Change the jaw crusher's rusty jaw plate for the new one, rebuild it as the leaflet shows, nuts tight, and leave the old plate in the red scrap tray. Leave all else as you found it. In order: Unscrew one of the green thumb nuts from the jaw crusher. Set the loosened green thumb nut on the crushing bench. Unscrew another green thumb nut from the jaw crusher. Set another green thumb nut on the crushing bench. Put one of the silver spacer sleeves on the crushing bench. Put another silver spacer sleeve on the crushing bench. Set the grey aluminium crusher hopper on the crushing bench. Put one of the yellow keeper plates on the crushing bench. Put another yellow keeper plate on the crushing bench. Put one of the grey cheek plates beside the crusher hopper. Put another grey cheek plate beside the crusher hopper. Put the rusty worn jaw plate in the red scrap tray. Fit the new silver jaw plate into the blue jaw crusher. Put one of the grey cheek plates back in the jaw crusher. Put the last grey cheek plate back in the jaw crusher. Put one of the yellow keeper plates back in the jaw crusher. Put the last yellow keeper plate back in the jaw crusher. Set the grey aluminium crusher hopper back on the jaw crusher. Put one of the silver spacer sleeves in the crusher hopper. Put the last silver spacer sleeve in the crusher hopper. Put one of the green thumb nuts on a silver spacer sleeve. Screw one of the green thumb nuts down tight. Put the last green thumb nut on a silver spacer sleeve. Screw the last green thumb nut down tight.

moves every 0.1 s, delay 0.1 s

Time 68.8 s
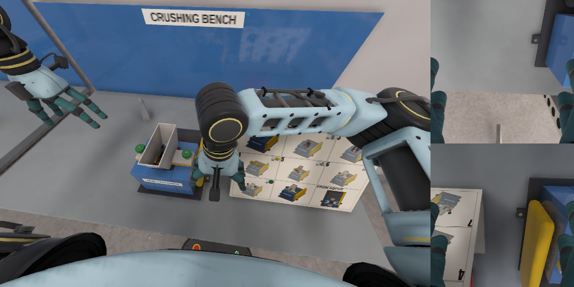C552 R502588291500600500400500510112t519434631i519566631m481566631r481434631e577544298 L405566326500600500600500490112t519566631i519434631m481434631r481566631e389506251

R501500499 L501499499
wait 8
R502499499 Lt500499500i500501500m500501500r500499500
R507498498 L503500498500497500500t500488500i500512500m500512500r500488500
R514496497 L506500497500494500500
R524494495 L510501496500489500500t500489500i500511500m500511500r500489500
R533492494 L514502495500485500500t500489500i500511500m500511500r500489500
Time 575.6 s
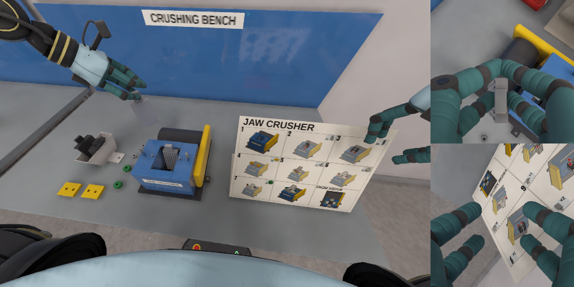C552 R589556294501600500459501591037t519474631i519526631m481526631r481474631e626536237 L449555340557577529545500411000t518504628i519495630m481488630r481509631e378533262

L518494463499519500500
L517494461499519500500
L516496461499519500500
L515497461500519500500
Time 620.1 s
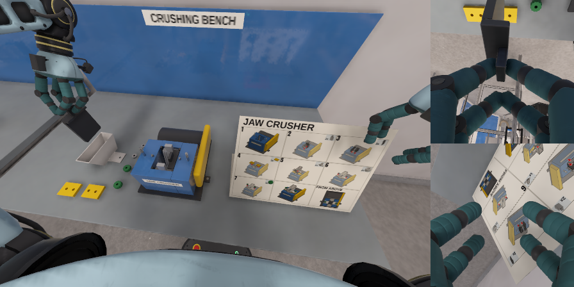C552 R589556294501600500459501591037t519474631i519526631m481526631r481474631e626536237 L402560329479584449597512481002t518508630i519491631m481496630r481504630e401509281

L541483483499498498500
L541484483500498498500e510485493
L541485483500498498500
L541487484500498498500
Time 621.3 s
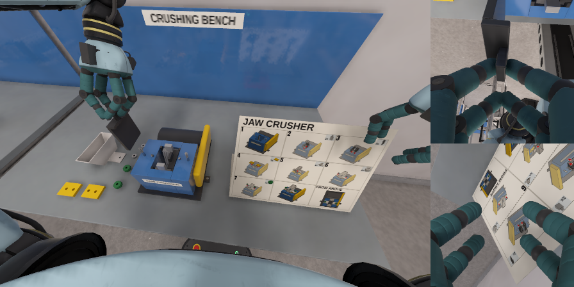C552 R589556294501600500459501591037t519474631i519526631m481526631r481474631e626536237 L445553315485584447598508485002t518508630i519491631m481496630r481504630e409503282

L536513488e504510515
L525521491e499515515
L514526495
L505525498
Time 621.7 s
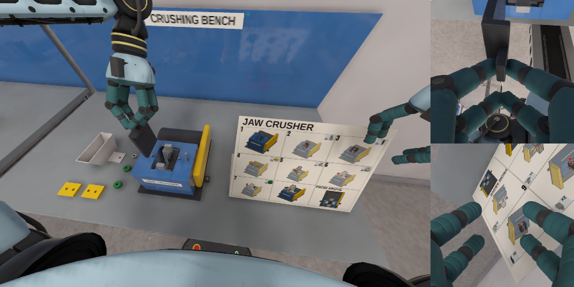C552 R589556294501600500459500591037t519474631i519526631m481526631r481474631e626536237 L455559312486584447599507486002t518508630i519491631m481496630r481504630e409506286

L501519498
L500511498
hold
hold
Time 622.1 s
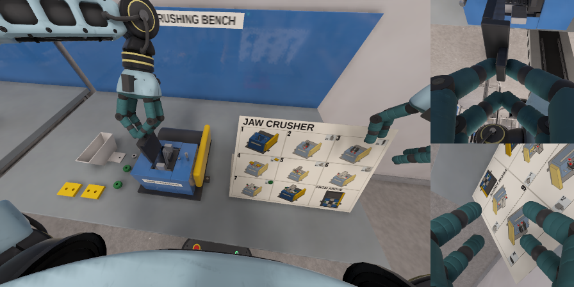C552 R589556294501600500459500591037t519474631i519526631m481526631r481474631e626536237 L456564311487584447599507486002t518508630i519491631m481496630r481504630e409508287

hold
hold
hold
hold
Li499545457
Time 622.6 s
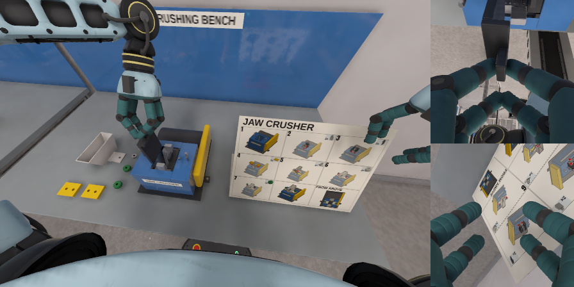C552 R589556294501600500459500591037t519474631i519526631m481526631r481474631e626536237 L455564311487584447599506486002t518508630i519491631m481496630r481504630e408508287

L499499499
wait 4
L500499499500500501500
L500501500500500502500
L500503500
L500505500501501502500
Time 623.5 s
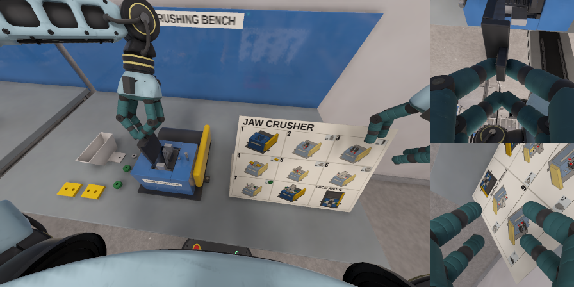C552 R589556294501600500459500591037t519474631i519526631m481526631r481474631e626536237 L455565312486584447599508486002t518508630i519491631m481496630r481504630e409508288

L500506500501501502500
L499506499t501472482i499545456
L499506499501500501500
L500505499
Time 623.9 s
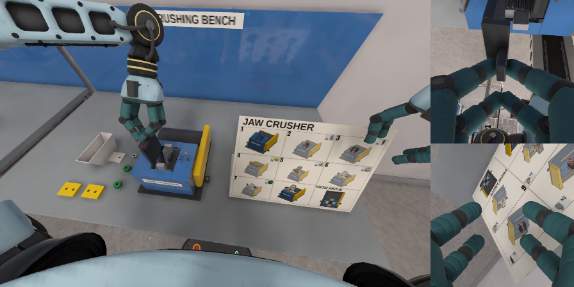C552 R589556294501600500459500591037t519474631i519526631m481526631r481474631e626536237 L455568312484583447598510486002t519508630i519491631m481496630r481504630e410508288

L500503499501500502500
L500501499
L500500499501500503500
hold
